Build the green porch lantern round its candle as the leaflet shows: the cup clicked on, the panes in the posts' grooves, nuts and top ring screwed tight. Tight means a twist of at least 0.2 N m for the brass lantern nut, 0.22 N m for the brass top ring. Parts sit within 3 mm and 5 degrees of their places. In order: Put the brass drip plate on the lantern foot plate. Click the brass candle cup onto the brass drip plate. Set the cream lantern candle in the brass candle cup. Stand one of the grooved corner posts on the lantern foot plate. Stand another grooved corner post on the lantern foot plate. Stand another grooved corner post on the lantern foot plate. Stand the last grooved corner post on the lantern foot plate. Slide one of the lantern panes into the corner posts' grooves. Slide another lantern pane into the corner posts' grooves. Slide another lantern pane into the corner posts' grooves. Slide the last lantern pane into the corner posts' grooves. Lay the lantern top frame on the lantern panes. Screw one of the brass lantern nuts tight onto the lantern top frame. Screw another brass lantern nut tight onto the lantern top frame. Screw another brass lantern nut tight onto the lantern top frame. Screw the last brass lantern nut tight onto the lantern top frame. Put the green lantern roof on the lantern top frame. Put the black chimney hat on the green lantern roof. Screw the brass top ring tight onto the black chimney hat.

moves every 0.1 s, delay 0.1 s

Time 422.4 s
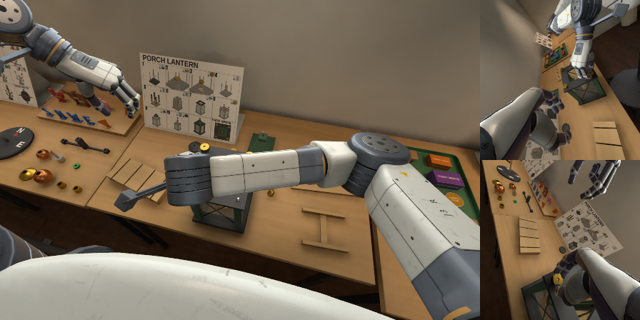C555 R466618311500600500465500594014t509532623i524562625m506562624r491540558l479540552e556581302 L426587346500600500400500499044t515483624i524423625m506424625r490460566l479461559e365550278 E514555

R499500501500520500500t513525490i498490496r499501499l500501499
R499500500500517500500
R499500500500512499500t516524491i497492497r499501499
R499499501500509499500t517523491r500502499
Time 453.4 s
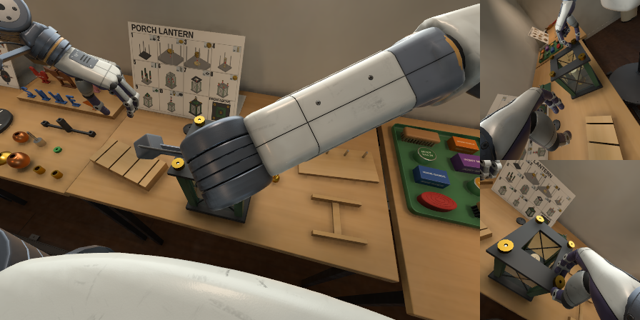C555 R498591304500600500512500599027t513524624i523567625m505566625r490541558l478541552e570525302 L426587346500600500400500499044t515483624i524423625m506424625r490460566l479461559e365550278 E514555

R500500500500443500500t501500500i500501500m501503500r500500502l501499502
R500501501500445500500i500501500r500500504l501498503
R501500500500448500500i500502500m501503500l501499505
R501499500500452501500t501500500r500501504
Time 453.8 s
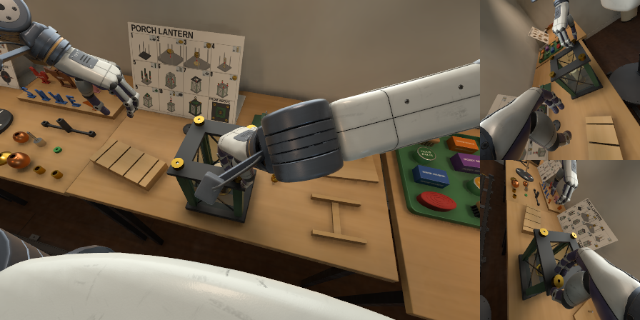C555 R498591304501600500438501578029t514524624i523568625m506568625r490540560l479539555e593531296 L426586346500600500400500499044t515483624i524423625m506424625r490460566l479461559e365550278 E514555

R500499500500456501500r500500504l500500503
R500500501500458501500i501500500r500500502
R499500501500458501500r500500502l500500502
R499500501499459500500r500500502e498534507
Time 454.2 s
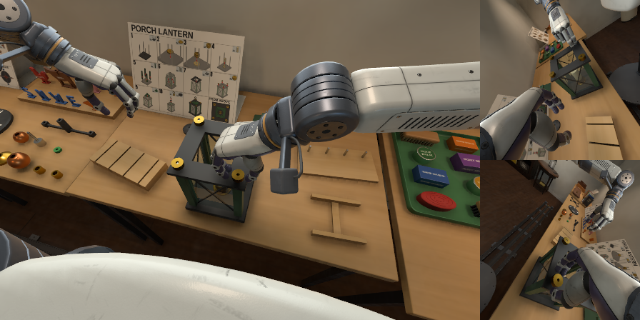C555 R498591304500600501402500519030t515524624i524570625m507570625r490541564l479539558e603538291 L426586346500600500400500499044t515483624i524423625m506424625r490460566l479461559e365550278 E514555

R500500501500458500500e489552512
R500501500500454500500e479551515
R500501500500449500500
R499500500500444500500t500504500i500496500m500496500
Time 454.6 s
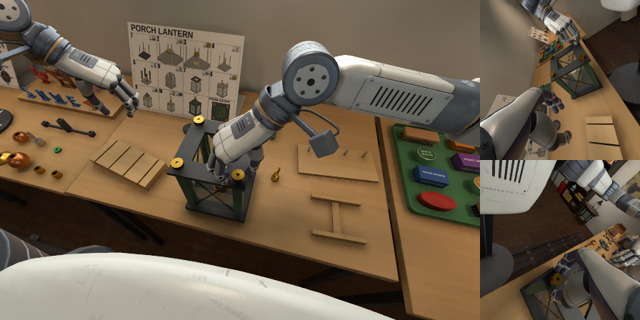C555 R498591304500600501406500465030t515524624i524570625m507570625r490541566l479539559e599553295 L426586346500600500400500499044t515483624i524423625m506424625r490460566l479461559e365550278 E514555

R499500500500443499500
R499500500500471499500i500496500
R500500500500514499500t500503500i500497500m500496500e510496496
R502501500500546499500t501501500i499500500m499500500
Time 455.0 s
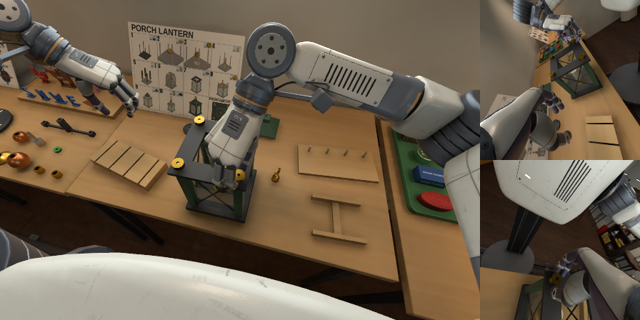C555 R498591304500600500438500422023t515527624i524566625m506566625r490541566l479539559e585559302 L426587346500600500400500499044t515483624i524423625m506424625r490460566l479461559e366550278 E514555

R503500499500556500500t501507498i499497499m500498499r500500498l500500499e542486480
R501500500501555500500t502514496i499493498m500494498r500500497l501500497
R499499500501551500500t502516496i499492498m500493498
R498499500501548501500i499492498r500500497
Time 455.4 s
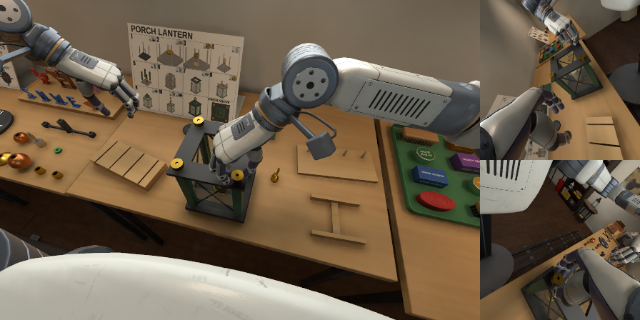C555 R498592304501600500401501486018t514530623i524564625m506563624r490541564l479539558e599554295 L426587346500600500400500499044t515483624i524423625m506424625r490460566l479461559e365550278 E514555

R499499500500546501500r500500497l500500498e509482494
R499500500500546501500l500500498e497489501
R498500500501547500500t503514496m500497499r500500497l500500498
R498499500501549500500t503512497i499495499l501501498
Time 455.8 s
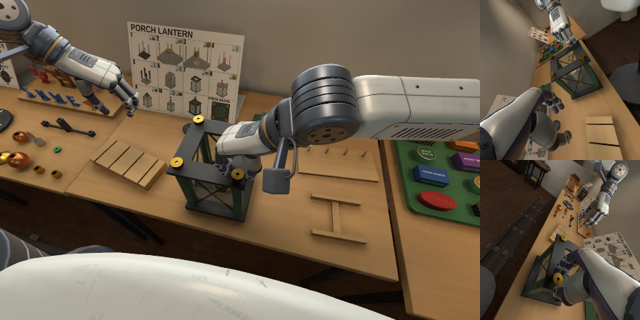C555 R498591304500600499413501550017t514530624i524563625m506562624r491540561l479539555e603546293 L426586346500600500400500499044t515483624i524423625m506424625r490460566l479461559e365551279 E514555

R498500500501550500500t503511497m500498499r499500497l500501498
R497500501501553500500i499496499l500501498
R497500501501556500500t503510498m500499500r500501498l500501498e442481523
R497500501501557499500t504509498i499497499e435457515
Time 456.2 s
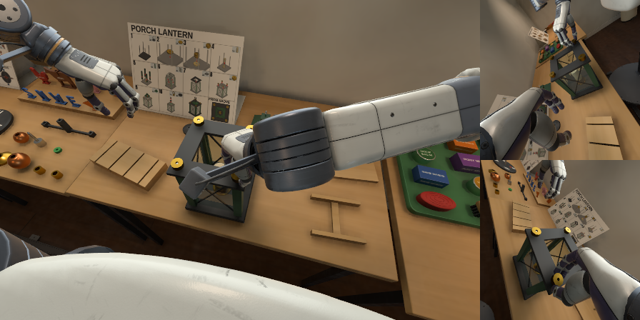C555 R498591304499600499469500595018t513529624i523563625m506562624r490540558l479540553e590542300 L426586346500600500400500499044t515483624i524423625m506424625r490460566l479461559e365550279 E514555

R497500501500557499500t503505499i500499500e434439504
R498500502500558499500t501501500i501500500m500499500r500499501l500499501e439452499
R498499502501538499500t501498500i500502500m500502500
R499500502501494499500t501496500i500504500m500504499
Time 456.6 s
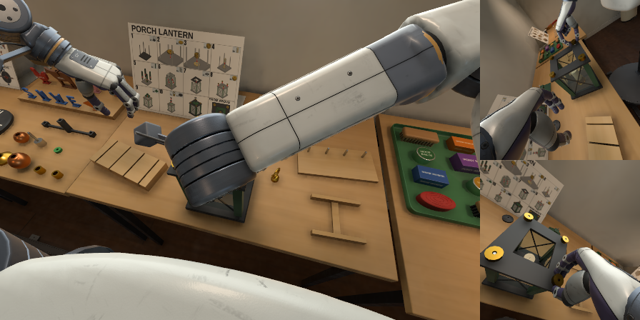C555 R498591304499600500549500587021t512528624i524563625m506564625r490540558l479540552e564523303 L426587346500600500400500499044t515483624i524423625m506424625r490460566l479461559e366550279 E514555

R501500501500459499500i500505500m500503499
R502500499500445499500t500497500
R502500499500443499500
R501500500500443499500t501499500i500501500m500502500r500500502l500500502
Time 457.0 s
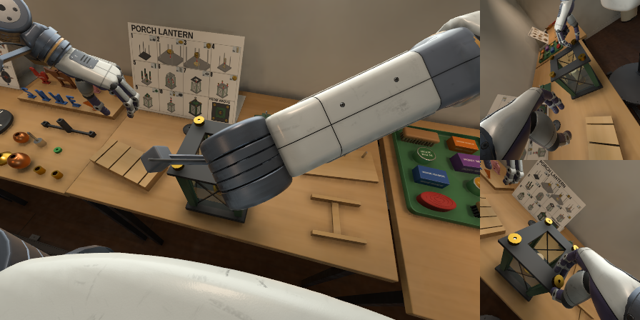C555 R497591304500600500484500599028t513524624i524568625m506567624r490540558l478540553e581525300 L426587346500600500400500499044t515483624i524423625m506424625r490460566l479461559e365550279 E514555

R500500501500444500500i500501500m500502501r500500504
R500500500500447501500m500502501r500499504l500499505
R501499500501454501500t501500500i500501500r500500502
R500499501501471501500m500501500r500500502l501500504
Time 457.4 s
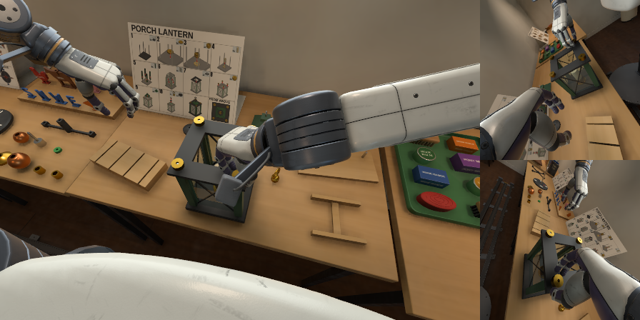C555 R498591304501600500427501568030t514524624i524569625m506569625r491540562l478539556e597531294 L426587346500600500400500499044t515483624i524423625m506424625r490460566l479461559e365550278 E514555

Rr500500502l501500502
hold
Rr500500502l500500501
hold
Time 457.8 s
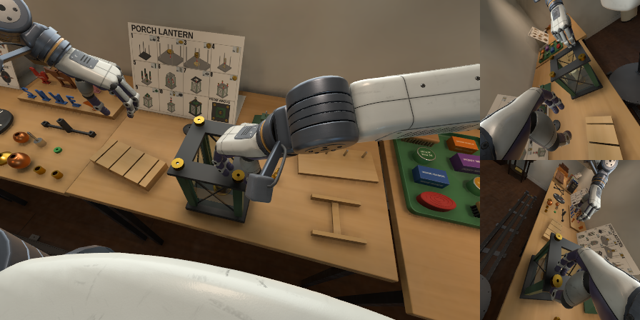C555 R498591304500600501416500554031t515524624i524569625m506570625r491540564l479539559e601533292 L426587346500600500400500499044t515483624i524423625m506424625r490460566l479461559e365550278 E514555

R500500500500491500500e502494497
R500501500500476500500r499501501
R500500500500466500500
R500500500500461500500e503528504
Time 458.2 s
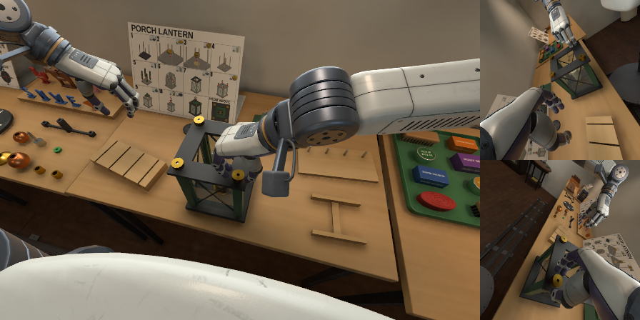C555 R498591304500600500404500529031t515524624i524569625m506570625r490540566l479539560e603533291 L426586346500600500400500499044t515483624i524423625m506424625r490460566l479461559e365550279 E514555

R500500501500458500500e497549510
R500501500500455500500e487556514
R501501500500451500500
R500500500500446500500t500504500i500496500m500496500
